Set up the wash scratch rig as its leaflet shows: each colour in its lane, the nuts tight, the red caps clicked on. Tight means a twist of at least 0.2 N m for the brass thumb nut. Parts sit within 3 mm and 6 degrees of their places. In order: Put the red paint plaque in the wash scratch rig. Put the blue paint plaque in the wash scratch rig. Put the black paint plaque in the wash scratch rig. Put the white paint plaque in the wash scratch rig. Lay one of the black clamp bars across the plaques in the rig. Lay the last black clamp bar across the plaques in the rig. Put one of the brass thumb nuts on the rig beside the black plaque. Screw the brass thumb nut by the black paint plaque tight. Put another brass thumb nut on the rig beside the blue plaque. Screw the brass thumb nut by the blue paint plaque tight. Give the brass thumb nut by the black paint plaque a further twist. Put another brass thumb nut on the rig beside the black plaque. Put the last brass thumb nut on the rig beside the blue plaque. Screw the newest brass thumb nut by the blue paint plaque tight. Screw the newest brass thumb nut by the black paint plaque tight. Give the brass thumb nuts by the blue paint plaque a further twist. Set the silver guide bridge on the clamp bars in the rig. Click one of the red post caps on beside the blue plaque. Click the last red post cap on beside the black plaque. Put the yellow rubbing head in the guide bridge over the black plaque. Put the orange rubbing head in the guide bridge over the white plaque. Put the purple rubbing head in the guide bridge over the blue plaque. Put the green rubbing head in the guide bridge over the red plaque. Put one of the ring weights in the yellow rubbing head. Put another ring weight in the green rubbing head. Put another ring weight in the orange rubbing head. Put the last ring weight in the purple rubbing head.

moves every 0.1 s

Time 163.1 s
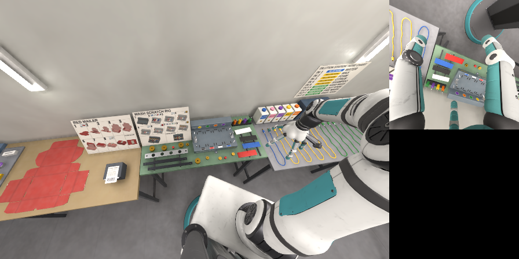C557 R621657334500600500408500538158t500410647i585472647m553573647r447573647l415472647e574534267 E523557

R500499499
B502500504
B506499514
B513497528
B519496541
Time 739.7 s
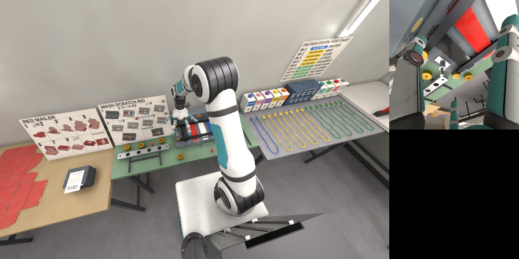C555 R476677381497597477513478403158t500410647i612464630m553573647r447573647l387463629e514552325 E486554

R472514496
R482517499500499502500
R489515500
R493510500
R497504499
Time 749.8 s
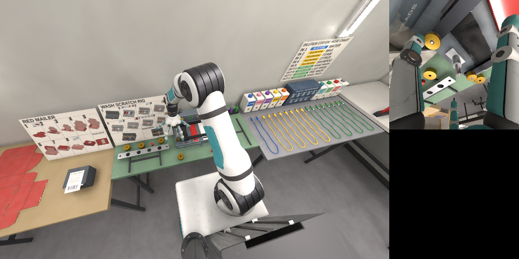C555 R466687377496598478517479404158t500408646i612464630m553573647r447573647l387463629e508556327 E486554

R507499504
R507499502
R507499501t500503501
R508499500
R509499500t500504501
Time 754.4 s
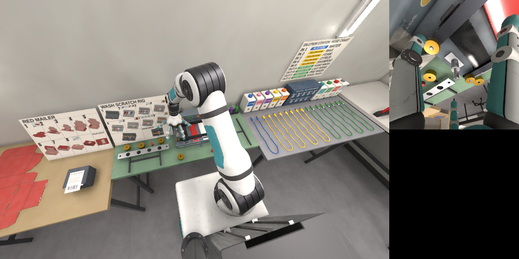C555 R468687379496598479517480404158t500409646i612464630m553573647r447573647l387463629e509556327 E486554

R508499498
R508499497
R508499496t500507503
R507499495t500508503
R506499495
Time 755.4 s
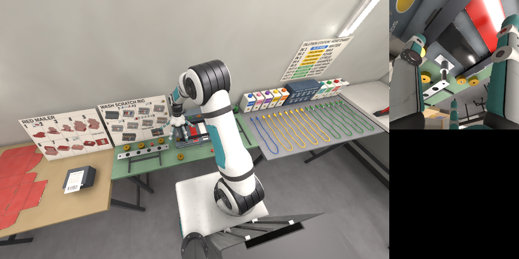C555 R473687377496598479514480403158t500408646i612464630m553573647r447573647l387463629e511554326 E486554

R500499490t500511504
R498500492
R496500494t500504501
R496500494t500499500
R496499495t500497499
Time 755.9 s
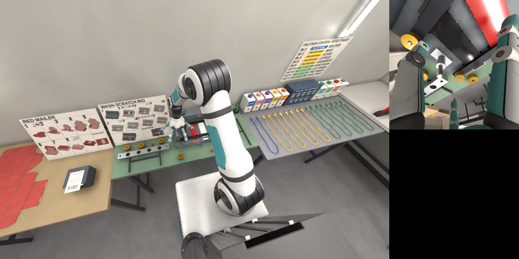C555 R472687373496598479514479403158t500419650i612464630m553573647r447573647l387463629e510553325 E486554

R497499496t500494498
R497499496t500493497
R496499497t500492497
R495498499t500492497
R494498500t500492497
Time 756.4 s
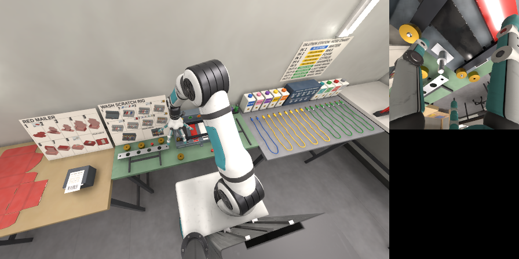C555 R470687371496597478515479403158t500415648i612464630m553573647r447573647l387463629e509553324 E486554

R494498501t500491497
R494498503t500490496
R495498504t500490496
R496499505t500489495
R496499506t500488495
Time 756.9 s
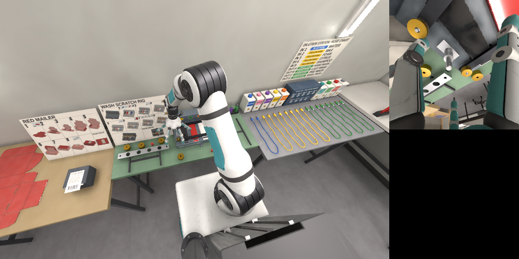C555 R467687372496597478515478404158t500415648i612464630m553573647r447573647l387463629e508554325 E486554

R498498507t500487495
R499498508t500487495
R499498510
R499498510
R500498509t500482493
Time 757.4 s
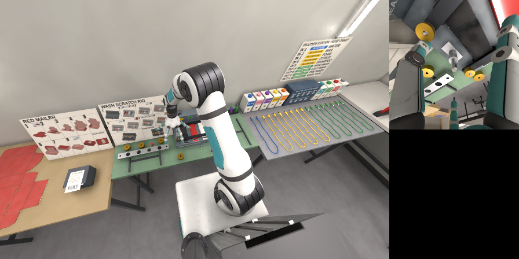C555 R466687374497597477515478404157t500420650i612464630m553573647r447573647l387463629e507556326 E486554

Rt500479492
Rt500477491
Rt500476490
Rt500475490
Rt500475489
Rt500474489
R501498506t500473488
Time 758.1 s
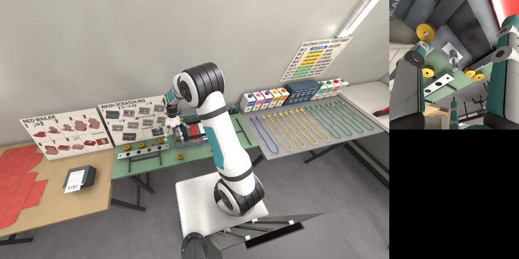C555 R466687375497597477516477404157t500420649i612464630m553573647r447573647l387463629e507556327 E486554

R501497506t500473488
R500497507t500472488
R501497507t500474488
Rt500497499
Rt500513507
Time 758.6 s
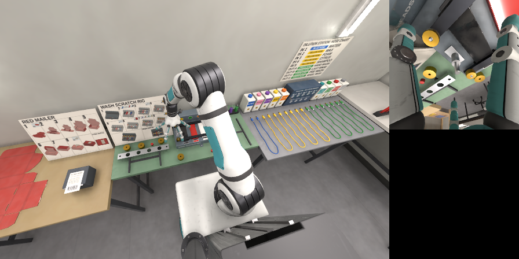C555 R466686376496597478516479404158t500393638i612464630m553573647r447573647l387463629e507555326 E486554

Rt500516509
Rt500512506
R501500500t500508503
R501501502t500507503
R502502504t500507503
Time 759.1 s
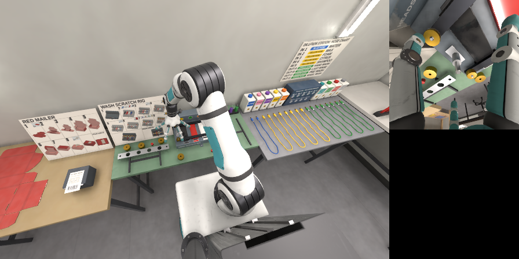C555 R465686376496598479516479403158t500408646i612464630m553573647r447573647l387463629e507556326 E486554

R504502504
R506501503t500504501
R507500503
R508500503
R508500501
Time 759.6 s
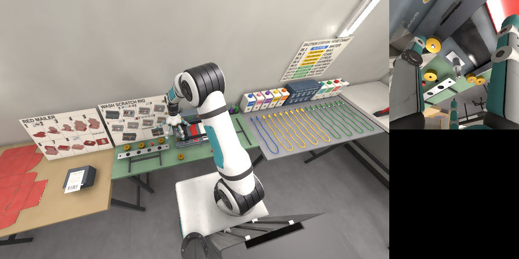C555 R467687379496598479517480404158t500410646i612464630m553573647r447573647l387463629e508557327 E486554

R508500500t500503501
R508499499
R508499498
R508499497
R508499495t500505502
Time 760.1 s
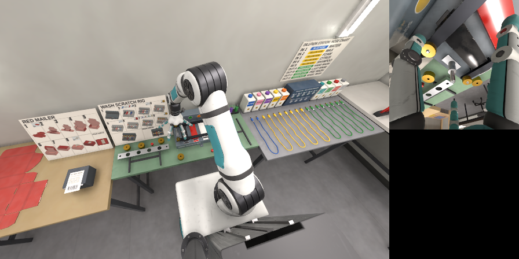C555 R470687379496598479516480403158t500408646i612464630m553573647r447573647l387463629e509556327 E486554

R507499494t500506503
R506499494t500507503
R506499494t500509504
R505499493
R503498493t500510504
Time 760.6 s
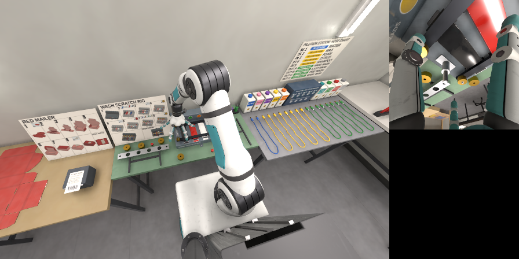C555 R473687377496598479515480403158t500407646i612464630m553573647r447573647l387463629e511554326 E486554

R502498492t500510503
R501498492t500510503
R499498492
R497499492
R496499492t500503501
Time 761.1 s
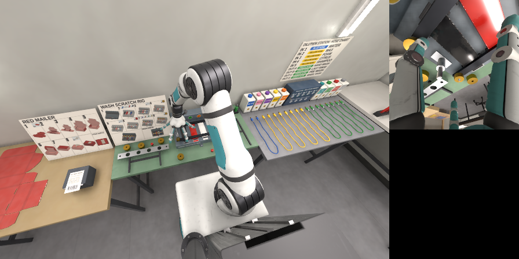C555 R473687374496598479513479403158t500415648i612464630m553573647r447573647l387463629e511553325 E486554

R495498493t500501500
R495498495t500499500
R495499497t500496499
R496499498t500495498
R496499498t500494498
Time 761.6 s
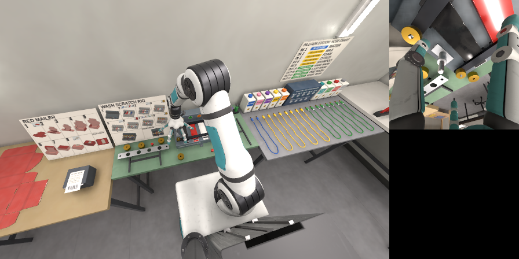C555 R471686372496598478515479403158t500417649i612464630m553573647r447573647l387463629e510553324 E486554

R495499498t500493497
R494499500t500492497
R494499501t500492497
R495499502t500491497
R495499504t500490496
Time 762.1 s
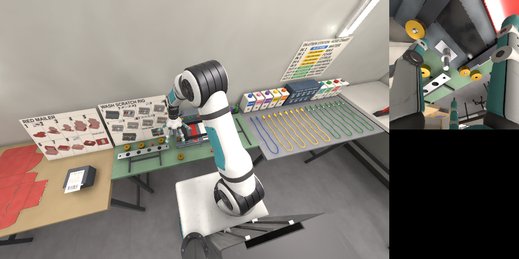C555 R468687372496597478515479403158t500415648i612464630m553573647r447573647l387463629e508553324 E486554

R496499505t500489496
R497499506t500487495
R499499507t500487495
R500499508t500487495
R501499508t500487495
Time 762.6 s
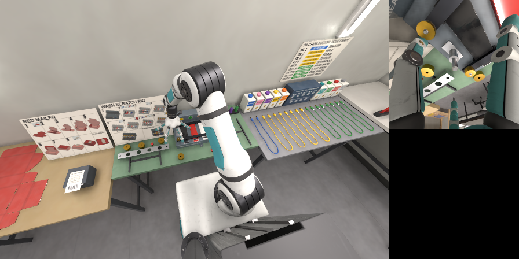C555 R466687374496597478517479404158t500411647i612464630m553573647r447573647l387463629e508555326 E486554

R502499507t500489495
Rt500494497
Rt500502501
Rt500508504
Rt500509504
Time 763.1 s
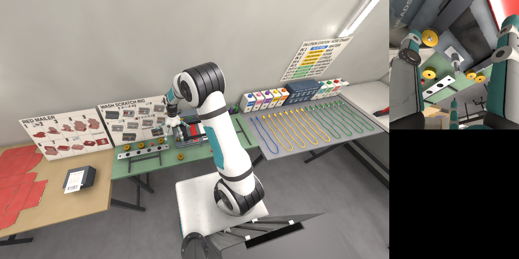C555 R465687376496598478516479403158t500402643i612464630m553573647r447573647l387463629e507556326 E486554

R502499500t500509504
R503499503t500509503
R505500505t500508503
R506500504t500507502
R507500503
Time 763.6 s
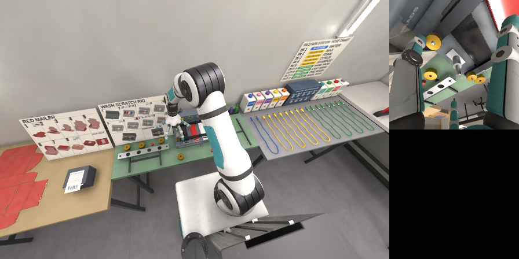C555 R466687378496598479517480404158t500410647i612464630m553573647r447573647l387463629e508556327 E486554

R507501502
R508500502
R509500500
R509499499
R509499497t500505502
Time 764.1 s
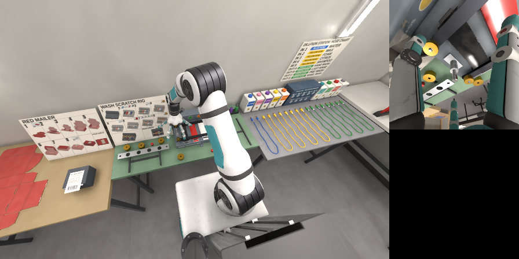C555 R469687379496598479516480403158t500409646i612464630m553573647r447573647l387463629e509556327 E486554

R509499496
R508499495
R507499494t500507503
R506499493t500508503
R505499492t500509504
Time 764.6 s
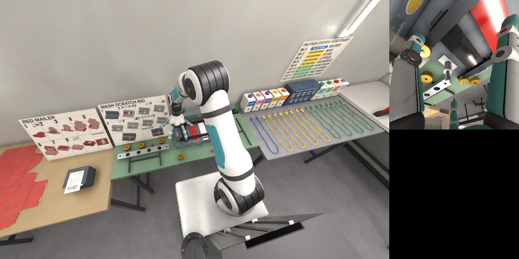C555 R472687378496598479515480403158t500407645i612464630m553573647r447573647l387463629e510555326 E486554

R504499492t500510504
R503499491t500511504
R502499490t500512504
R500499490t500513505
R499499491t500514505
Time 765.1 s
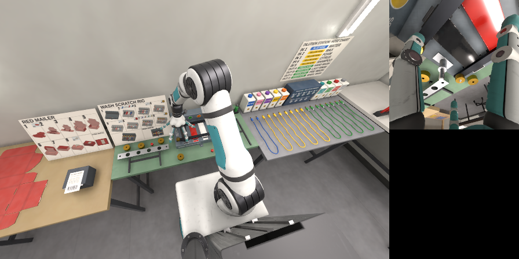C555 R473686375496598479514480403158t500406645i612464630m553573647r447573647l387463629e511553325 E486554

R497499491t500515505
R496499492
R495498494
R495498495t500498499
R496499496t500492497
